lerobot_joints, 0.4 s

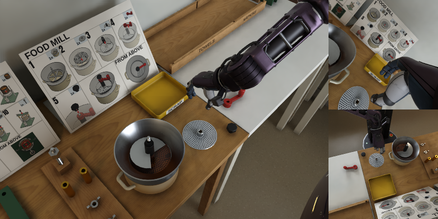R joints 76 59 -121 119 14 -58 102, 431 -221 202, 1 0 -100, 99 -11 1, 46, tips 13 10 105, 20 68 106, 6 68 105, -8 34 55, -18 32 50. Torso joints 917. Base. Camera 189 223 804, 39 -47 -79, -77 -64 0
{"j1.pos": 75.8, "j2.pos": 59.4, "j3.pos": -120.8, "j4.pos": 119.5, "j5.pos": 14.1, "j6.pos": -58.0, "j7.pos": 101.9, "grip.pos": 57, "thumb_x.pos": 12.6, "thumb_y.pos": 10.0, "thumb_z.pos": 104.6, "index_x.pos": 20.2, "index_y.pos": 68.4, "index_z.pos": 105.6, "middle_x.pos": 5.8, "middle_y.pos": 68.1, "middle_z.pos": 104.9, "ring_x.pos": -8.4, "ring_y.pos": 33.9, "ring_z.pos": 55.3, "little_x.pos": -18.2, "little_y.pos": 32.4, "little_z.pos": 50.2, "t1.pos": 917.1, "forward.pos": 0.0, "left.pos": 0.0, "turn_left.pos": 0.0}

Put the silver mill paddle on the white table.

{"j1.pos": 75.6, "j2.pos": 50.0, "j3.pos": -116.8, "j4.pos": 122.0, "j5.pos": 19.0, "j6.pos": -68.5, "j7.pos": 104.1, "grip.pos": 57, "thumb_x.pos": 12.6, "thumb_y.pos": 10.0, "thumb_z.pos": 104.6, "index_x.pos": 20.2, "index_y.pos": 68.3, "index_z.pos": 105.6, "middle_x.pos": 5.7, "middle_y.pos": 67.6, "middle_z.pos": 105.5, "ring_x.pos": -8.4, "ring_y.pos": 34.0, "ring_z.pos": 55.3, "little_x.pos": -18.0, "little_y.pos": 32.9, "little_z.pos": 49.8, "t1.pos": 916.7, "forward.pos": 0.0, "left.pos": 0.0, "turn_left.pos": 0.0}
